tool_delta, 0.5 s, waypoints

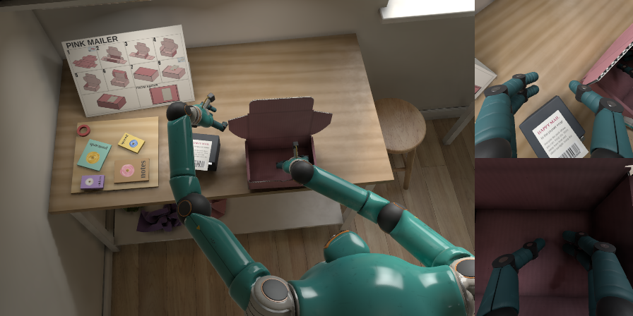R 152 1461 690, -5 84 55, 99 -2 12, 27, tips 0 -23 146, 12 21 146, -12 21 147. L -104 1325 794, 43 81 41, 69 0 -72, 47, tips 0 33 145, 12 -32 147, -12 -31 146. Base. Camera 2286, -2 90 44, 100 3 0

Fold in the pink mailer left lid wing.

R491501513502498502502t500500500i500500500m500504504 L500536494493500508501t500500500i500500500m500499500 B500500500
